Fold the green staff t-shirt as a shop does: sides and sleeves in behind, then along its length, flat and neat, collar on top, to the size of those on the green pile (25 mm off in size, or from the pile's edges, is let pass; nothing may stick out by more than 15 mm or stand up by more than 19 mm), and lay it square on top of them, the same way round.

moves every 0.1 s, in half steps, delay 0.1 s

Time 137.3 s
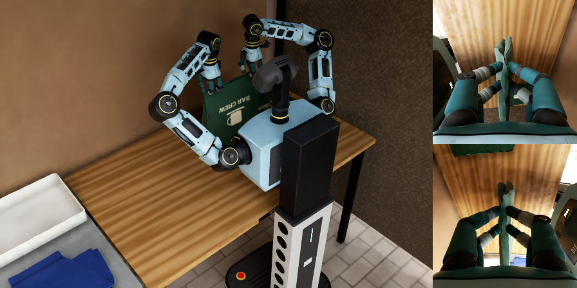C540 R529734648497600505558506419002t518489628i519507627m481508628r481488629e603708663 L488734619497600505442495581004t519510628i519491628m481491628r481510629e453708559

B507440491
B507446492
B506452493
B505460494
B503469495
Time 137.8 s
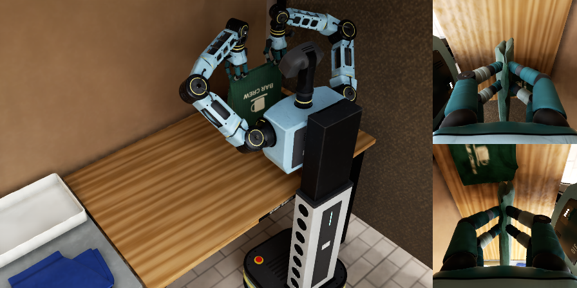C540 R554734669497600505555506417002t518489628i519507627m481508628r481488629e626708680 L512734641497600504445495583004t519510628i519491628m481491628r481510629e474708581

B502478496
B501488498
hold
B500500500
B501499500
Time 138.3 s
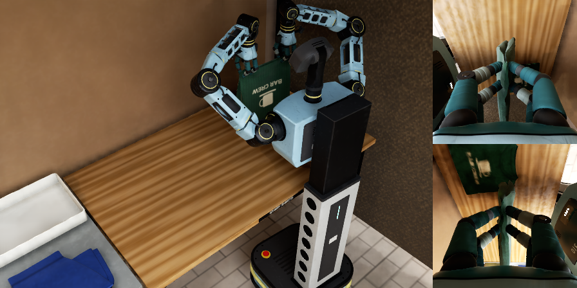C540 R561734674497600505554506416002t518489628i519507627m481508628r481488629e631708683 L518734646497600505446495584004t519510628i519491628m481491628r481510629e478708585

B501497500
B500496499
B500495499
B501494499
B501494499
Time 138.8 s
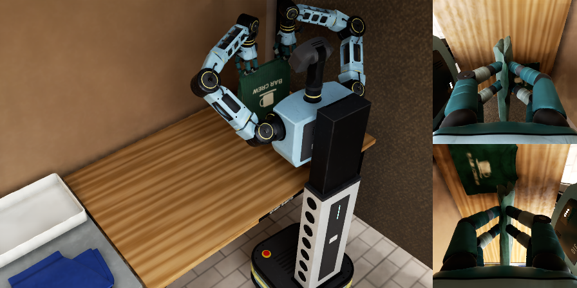C540 R562734675497600505554506416002t518489628i519507627m481508628r481488629e633708685 L520734647497600505446495584004t519510628i519491628m481491628r481510629e480708587

B501493499
B501492499
B501491499
B501491499
B501491499
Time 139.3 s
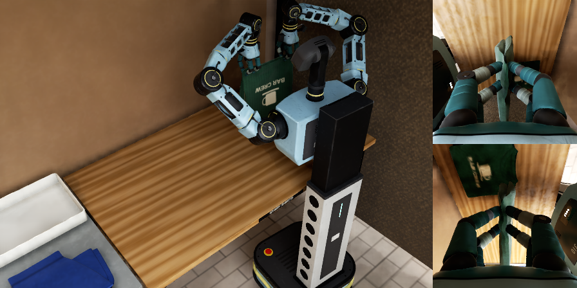C540 R566734678497600505554506416002t518489628i519507627m481508628r481488629e637708687 L523734650497600505446495584004t519510628i519490628m481491628r481510629e483708590

B501490498
B501490498
B501489498
B502489498
B502489498
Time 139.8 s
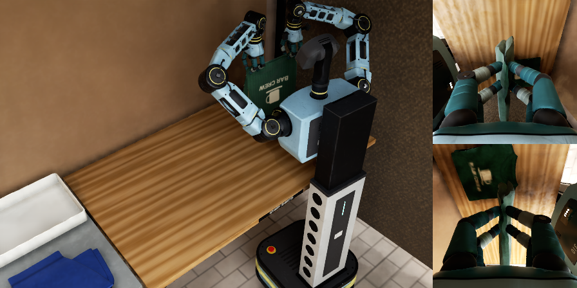C540 R570734681497600505553506416002t518489628i519507627m481508628r481488629e642708690 L527734654497600505447495584004t519510628i519490628m481491628r481510629e488708595

B501489499
B501489499
B501489498
B501489498
B501490498
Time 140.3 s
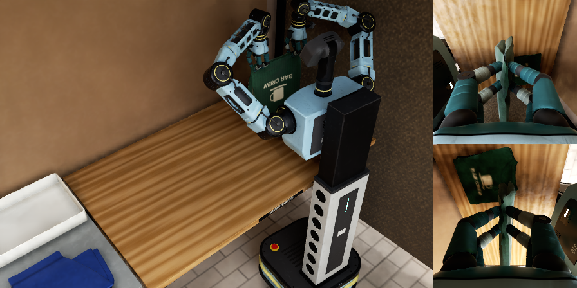C540 R575734685497600505553506415002t518489628i519507627m481508628r481488629e647708694 L532734658497600505447495585004t519510628i519490628m481491628r481510629e492708599

B502490499
B502490499
B501491499
B501492498
B501492499
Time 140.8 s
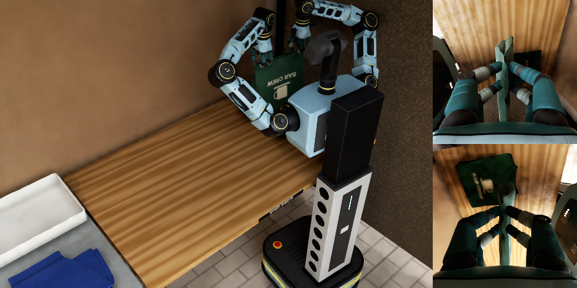C540 R580734689497600505552506415002t518489628i519507627m481508628r481488629e651708697 L537734662497600505448495585004t519510628i519490628m481491628r481510629e496708603

B501493499
B500494499
B500495499
B501495499
B501496499
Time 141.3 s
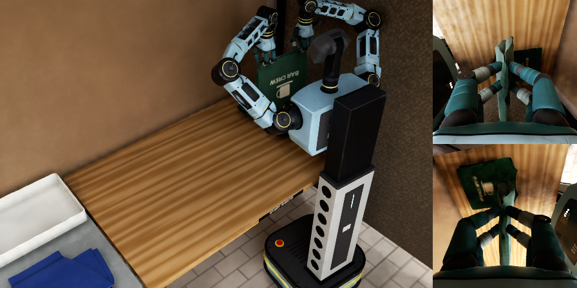C540 R583734690497600505552506415002t518489628i519507627m481508628r481488629e654708698 L539734664497600505448495585004t519510628i519490628m481491628r481510629e498708605

hold
B500499500
hold
R500498496
hold
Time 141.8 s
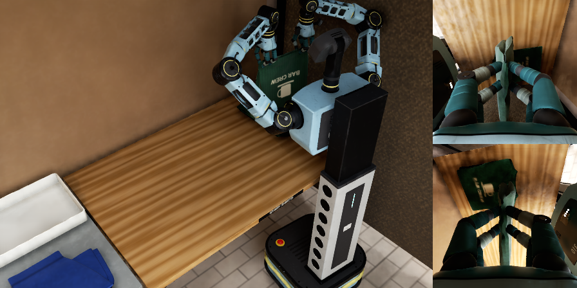C540 R584734691497600505552506415002t518489628i519507627m481508628r481488629e655708699 L540734665497600505448495585004t519510628i519490628m481491628r481510629e499708605

hold
hold
hold
hold
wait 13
R503500499 L503500499 B500502499
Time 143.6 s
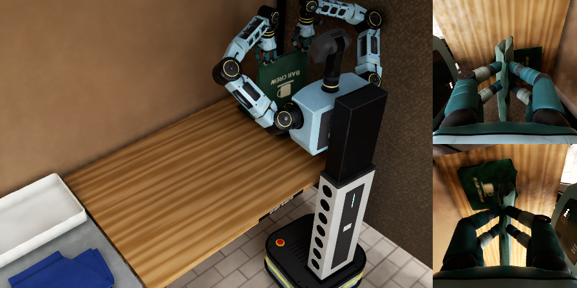C540 R584734691497600505552506415002t518489628i519507627m481508628r481488629e655708699 L540734665497600505448495585004t519510628i519490629m481491628r481510629e499708605

R505500502 L505500502 B499504498
R504498506500498500500 L505500502500498500500 B498506497
R506498507 L507498503r500466476 B498507496
R508498510500498500500 L511498505 B498509494
R510498513500498500500 L513498510500498500500 B498511493
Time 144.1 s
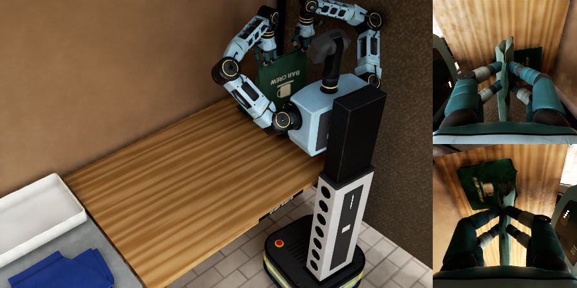C540 R583734691497600505552506415002t518489628i519507627m481508628r481488629e655709696 L540734664497600505448495585004t519510628i519490629m481491628r481510629e498708606

R510500517500496500500 L514500513500496500500 B497512492
R512498518 L514500513 B497513492
R513498519500496500500 L517498512500496500500 B496514492
R515498520500496500500 L518498513500496500500 B496516491
R514498522500496500500 L518498513500496500500 B496516490
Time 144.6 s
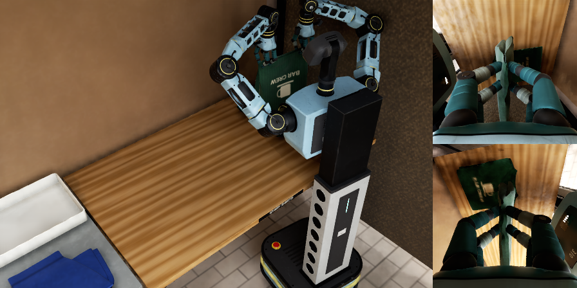C540 R584734691497600505552506415002t518489628i519507627m481508628r481488629e654711691 L540734664497600504448495585004t519510628i519490629m481491628r481510629e496707607

R514498522503494499500 L518500514503496499500 B496516490
R514498524 L519500517503496499500 B496516490
R514500522500496500500 L519500515500494500500 B496516490
R514500522500496500500 L518498514 B497515491
R515500520500496500500 L518498513500496500500 B497515492
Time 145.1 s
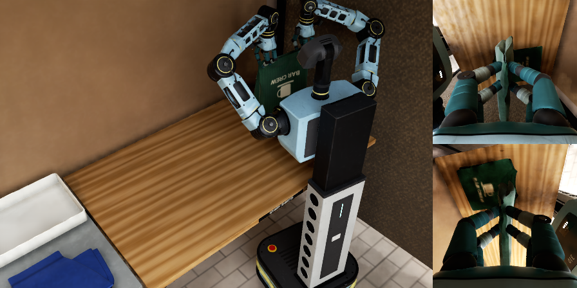C540 R584734691497600505552506414002t518489628i519507627m481508628r481488629e653713684 L540734664497600504448495585004t519510628i519490629m481491628r481510629e494706608

R513498521500496500500 L518498514 B497514492
R512498518500496500500 L515500511502496501500 B497513492
R510498513 L514500508 B497511493
R510498511502496501500 L512500508500496500500 B497509494
R508498510 L510498507 B498507496
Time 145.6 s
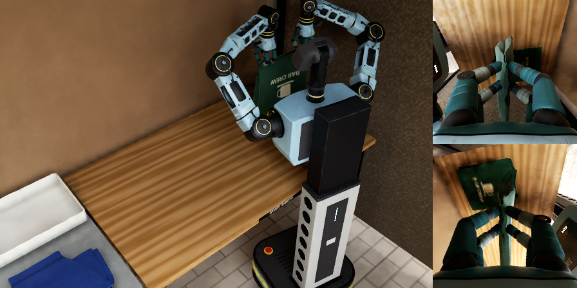C540 R584734691497600505552506415002t518489628i519507627m481508628r481488629e652714679 L540734664497600505448495585004t519510628i519490629m481491628r481510629e492705609

R507498508 L508498506 B499506497
R504500506 B499504498
L502500501
R503498499
R503498497 L503498497
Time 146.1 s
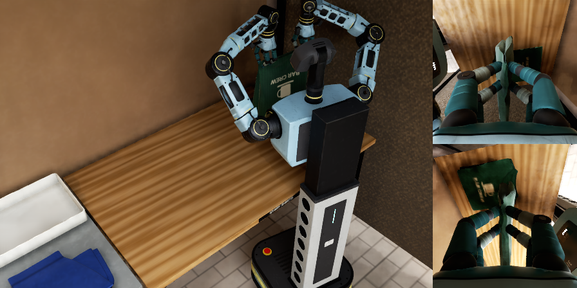C540 R584734691497600505552506415002t518489628i519507627m481508628r481488629e652715677 L540734665497600504448495585004t519510628i519490629m481491628r481510629e492705610

hold
hold
hold
hold
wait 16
R512498499 L512500497
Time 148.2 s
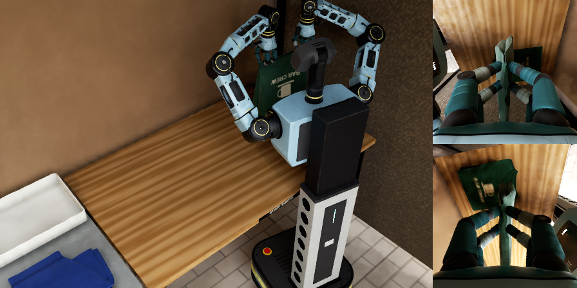C540 R584734691497600505552506415002t518489628i519507627m481508628r481488629e652715677 L540734665497600505448495585004t519510628i519490629m481491628r481510629e492705610

R522498499498498499500e519500493 L524500495500498500500
R530500500498496499500e525500489 L536498494498496499500
R535500500e525498487 L537498495
R535500500498496499500e525502489 L537498495
R532498501e523500488 L535500496499498497500
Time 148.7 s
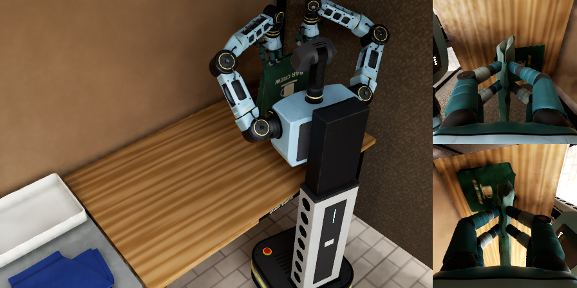C540 R590734692497600504553505416002t518489628i519507627m481508628r481488629e657715675 L547734664497600504447496584004t519510628i519490629m481491628r481510629e496704612

R530498500499496497500e520500489 L534500493499496497500
R529498500499496497500e520500489 L533500495
R529500500e518500488 L532500492498496499500
R527500499498496499500e518500488 L531500494
R527500499e518500488 L531500494498498499500
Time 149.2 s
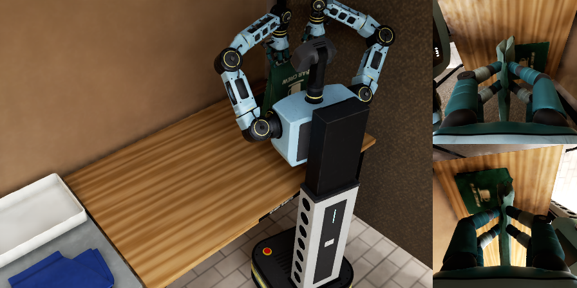C540 R596734693498600503556504417002t518489628i519507627m481508628r481489629e662715673 L554735664498600502444497583004t519510628i519490629m481491628r481510629e501703614

R527500499498496499500e516500489 L529500493501496498500
R525500498499496497500 L527500493499496497500
R525500498 L527500494
R522500499499498497500 L527500494499498497500
R522500499498498499500 L527500494
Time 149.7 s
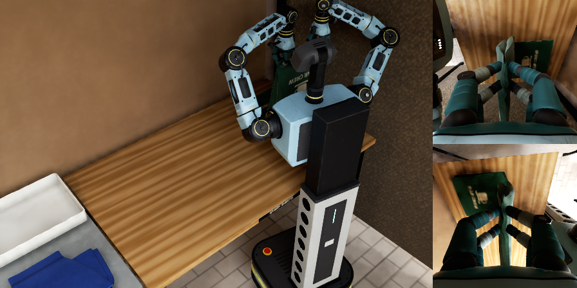C540 R602735693499600502558503418002t518489628i519507627m481508628r481489629e666716671 L560735663499600501442498582004t519510628i519490629m481491629r481510628e505702615

R521500498498498499500e512504492 L525502494500498500500
R521502496498496499500e514500489 L523502493500496500500
R521502496e515500487 L523502493
R521502496e516502489 L523502493
R519504497501498498500e513502490 L522504495499498497500
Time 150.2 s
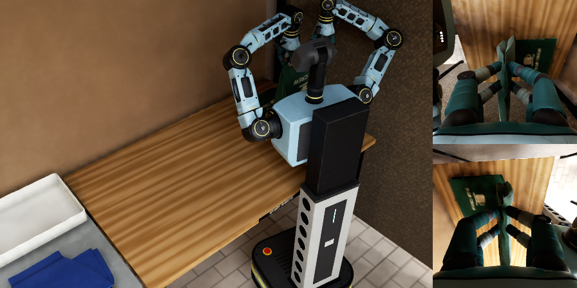C540 R607735693499600501559502419002t518489628i519507627m481508628r481489629e670717669 L566735663499600501441498581004t519510628i519490629m481491629r481510628e509702616

R519504497499498497500e512504492 L520506494
R519506497e512504492 L520506494
R517506497498496499500e514506493 L520506494500498500500
R517506497e515506491 L520506494
R517506497e512506492 L519508493500496500500
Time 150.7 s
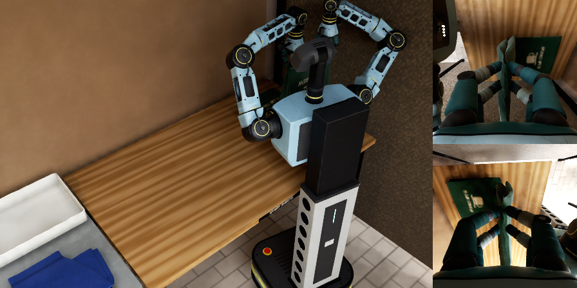C540 R611737693499600500561501421002t518489628i519507627m481508628r481489629e673718667 L571737662499600501440499580004t519510628i519490629m481491629r481510628e512702617

R517506497501498498500e512506492 L517508492
R515506496501498498500e511506494 L516508494499498497500
R515506496e511508494 L516508494499498497500
R512508497498498499500e511508494 L514508493
R508506497 L510506493500498500500
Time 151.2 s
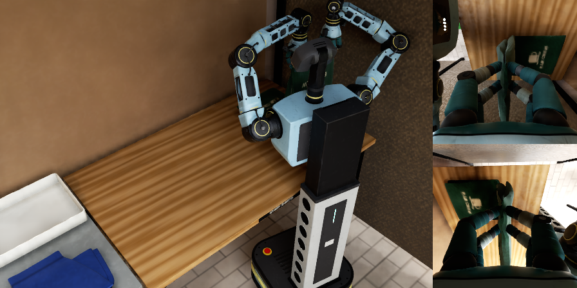C540 R615739693500600500562500421002t518489628i519507627m481508628r481489629e675720665 L575739662500600500438500579004t519510628i519490629m481491629r481510628e514702618

L504502495
hold
R500498496
hold
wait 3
R497498497 L495498496
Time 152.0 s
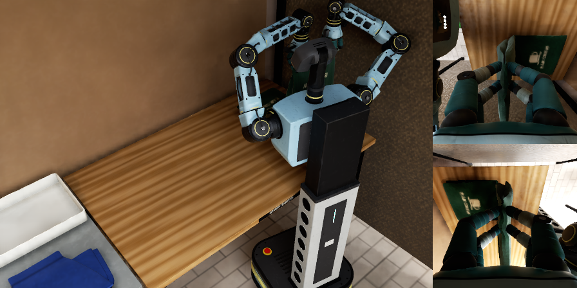C540 R615739693500600500562500422002t518489628i519507627m481508628r481489629e676720665 L575739662500600500438500578004t519510628i519490629m481491629r481510628e515702618

hold
hold
hold
hold
R499498497
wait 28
Li500534476
hold
hold
hold
hold
hold
hold
hold
hold
hold
hold
hold
hold
hold
hold
hold
hold
hold
hold
hold
hold
hold
R502502490 L502504490
R506508483 L507510484
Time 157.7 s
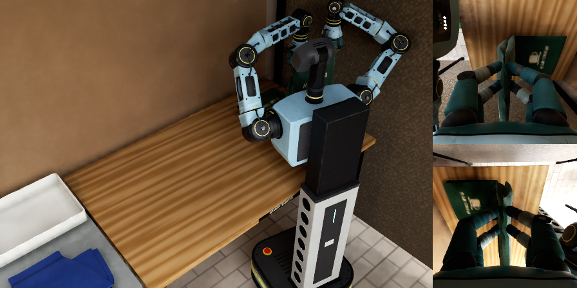C540 R615740693500600500562500422002t518489628i519507627m481508628r481489629e676720665 L575739661500600500438500578004t519510628i519490629m481491629r481510629e514702618

R509514480 L509514480
R509516480500498500500 L509516480
R507516484 L507516484
R504516486 L505516485
R503516488 L503518488
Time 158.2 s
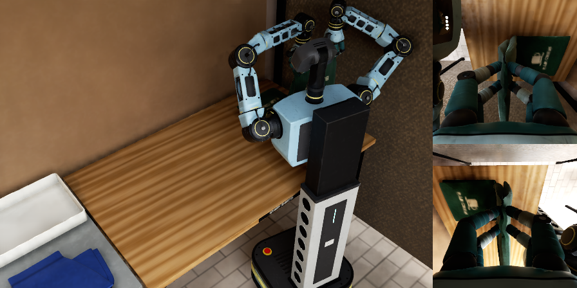C540 R617743690500600500563500422002t518489628i519507627m481508628r481489629e679724664 L577743658500600500438500578004t519510628i519490629m481491629r481510629e513702617

R502516490 L502518490
R501518492 L501518492
R501518494 L501518494
R499520497 L497522497
R496522498 L496524500
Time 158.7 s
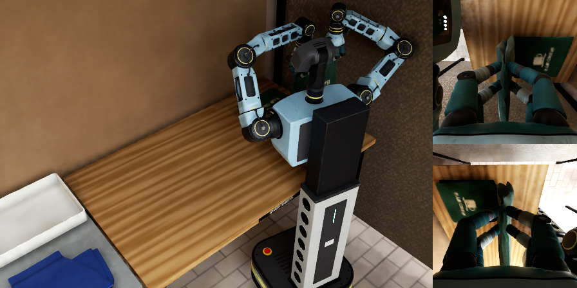C540 R617747689500600500563500422002t518489628i519507627m481508628r481489629e681726664 L578747657500600500438500578004t519510628i519490629m481491629r481510629e512702618

R495524502 L493526501
R494524504 L492524503
R493520506 L491520505
R490514507 L490514507
R490508508 L490508508
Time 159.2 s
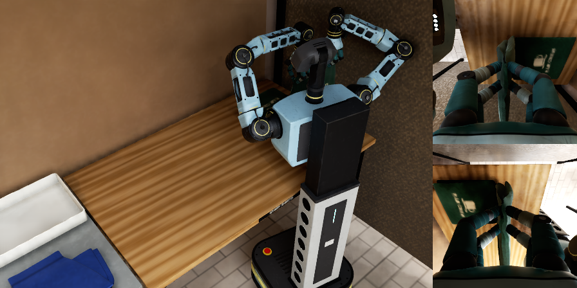C540 R616752691500600500563500422002t518489628i519507627m481508628r481489629e681728665 L576752659500600500438500578004t519510628i519490629m481491628r481510629e511704619

R489504510502500501500 L490504508
R488500512 L488502512
R485500513 L485500513
R485498515 L485500515502500501500
R484498517 L484498517
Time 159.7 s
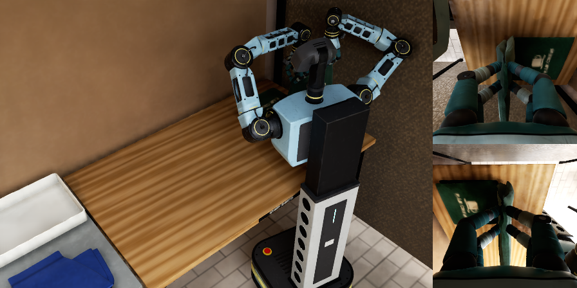C540 R614753694500600500563500422002t518489628i519507627m481508628r481489629e679727667 L574753662500600500438500578004t519510628i519490629m481491628r481510629e510705620

R483498519502500501500e485482504 L481498518
R480500520 L480498520
R480498520 L480500520
R480498520 L479500521502500501500
R479498521 L479500521
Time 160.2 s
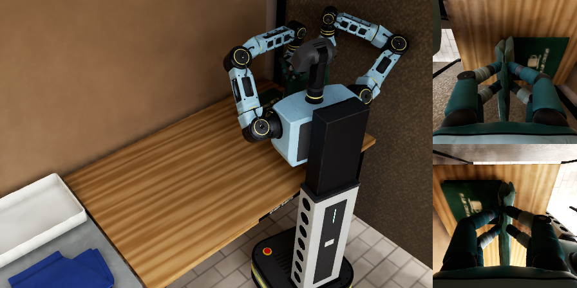C540 R610753699500600500562501422002t518489628i519507627m481508628r481489629e675723668 L570753667500600501438499578004t519510628i519490629m481491628r481510629e509706621

R479500521502500501500 L479500521
R479500521 L480498520
R480500520 L480500520
R483498519 L481500518502500501500
R483498519502500501500 L483500519
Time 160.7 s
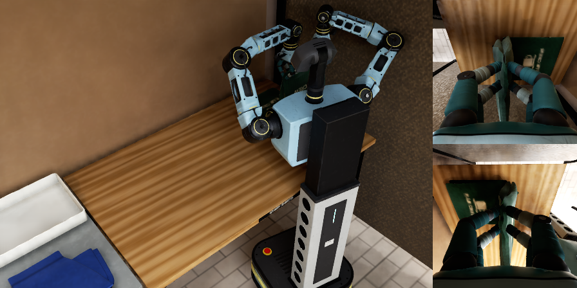C540 R606753704499600501562501422002t518489628i519507627m481508628r481489629e671721670 L566753672499600501438499578004t519510628i519490629m481491628r481510629e508707622

R484500517 L483502519
R484504517504500502500 L484504517504500502500
R484506517 L484506517
R484510517503500503500 L483510514503500503500
R485512515503500503500 L483512514
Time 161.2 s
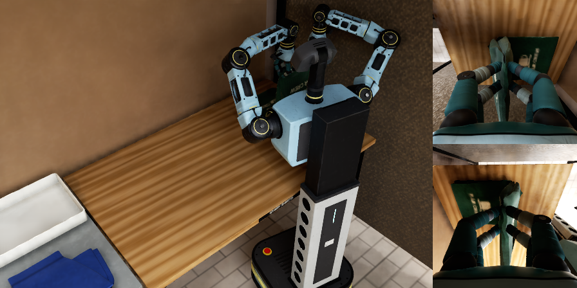C540 R602755708498600502562503422002t518489628i519507627m481508628r481489629e668720672 L562754676498600503437497578004t519510628i519490629m481491628r481510629e507709623

R485516515 L485516515504500502500
R485518515504500502500 L485520515504500502500
R485522515 L484522517
R483524514504500502500 L485524515
R485524515 L485524515504500502500
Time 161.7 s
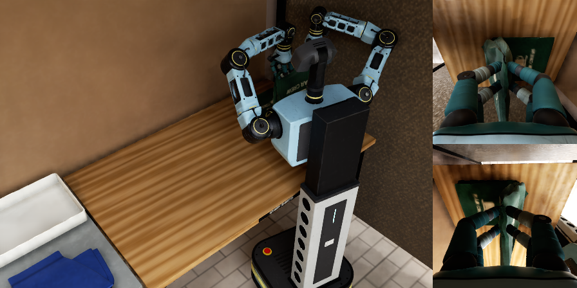C540 R599760712497600504562505422002t518489628i519507627m481508628r481489629e666721674 L559759681497600504438495578004t519510628i519490629m481491628r481510629e506711624

R485526515503500503500 L485528515
R485528515e492502507 L485530515504500502500
R485530515503498503500e492502507 L485530515504500502500
R485532515504498502500 L485530515
R485532513504500502500 L485532515504500502500
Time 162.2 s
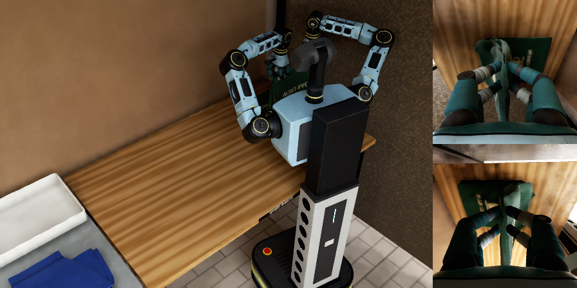C540 R595766716495600506563507422002t518489628i519507627m481508628r481489629e664721676 L556766685495600506438492578004t519510628i519490629m481491628r481510629e505713626

R487530514504500502500 L485532513
R491522509 L490522508
hold
hold
hold
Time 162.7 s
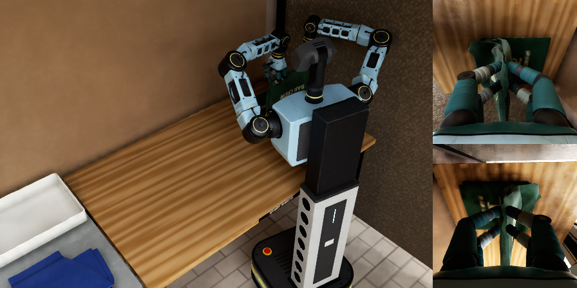C540 R594770718495600507562508422002t518489628i519507627m481508628r481489629e663722677 L554770686495600507438491578004t519510628i519490629m481491628r481510629e504714627

hold
hold
hold
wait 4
R495496502 L495498502
R490494507 L490496507
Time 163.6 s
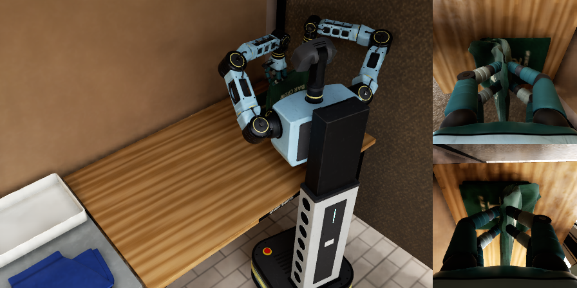C540 R594770718495600507562509422002t518489628i519507627m481508628r481489629e663722677 L554770687495600507438491578004t519510628i519490629m481491628r481510629e504715627

R487494510 L487494510
R487494510 L486494511
R489494510 L487494510
R489494510 L489494510
R489494510502500501500 L489494510
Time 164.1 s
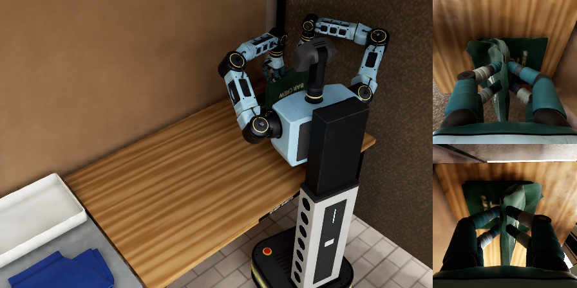C540 R592769721495600507562508422002t518489628i519507627m481508628r481489629e660721678 L552769689495600507438492578004t519510628i519490629m481491628r481510629e504715627

R488494512 L488494512
R488494512 L486494511
R488494512 L486494511
R486494511 L489494510
R488494512 L489494510
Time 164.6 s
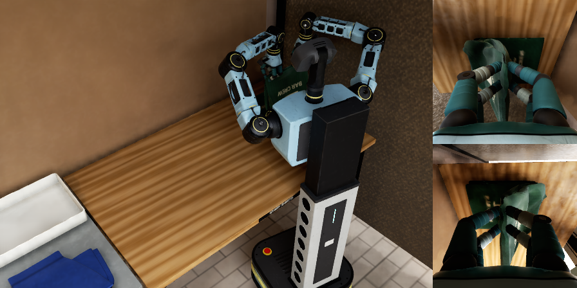C540 R589768724495600507562509422002t518489628i519507627m481508628r481488629e657721680 L549768693495600507438492578004t519510628i519490629m481491628r481510629e505716628

R489494510 L489494510
R489494510 L488494512
R487494510 L488494512
R489494510 L487496510
R490494507 L491496505
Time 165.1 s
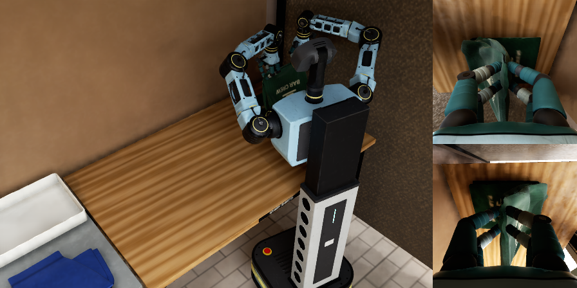C540 R587767727495600507562509422002t518489628i519507627m481508628r481488629e653720681 L547767696495600507438492578004t519510628i519490629m481491628r481510629e505717629

L496496500502500501500
hold
L499498497
hold
hold
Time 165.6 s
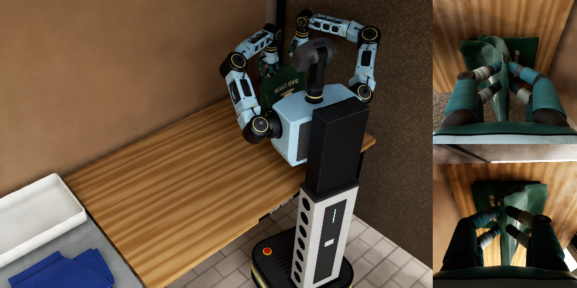C540 R586767728494600507562509422002t518489628i519507627m481508628r481488629e652720681 L546767696495600507438491578004t519510628i519490629m481491628r481510629e505717629

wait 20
R497498501 L496498500
R496498505 L494500504
R491500509 L491500509
R491502511502500501500 L491502509
R491502511 L491502511501500503500
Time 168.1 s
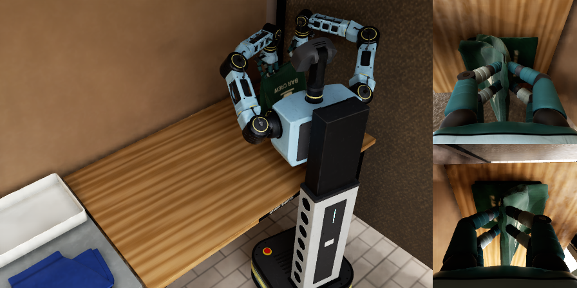C540 R585767729495600507562509422002t518489628i519507627m481508628r481488629e651720682 L546767698495600507438491578004t519510628i519490629m481491628r481510629e506718630

R491502511 L489504510
R491502511502500501500 L489504510
R489504510 L488504512504500502500
R488506512504500502500 L488506512
R488510512505500504500 L488510512505500502500
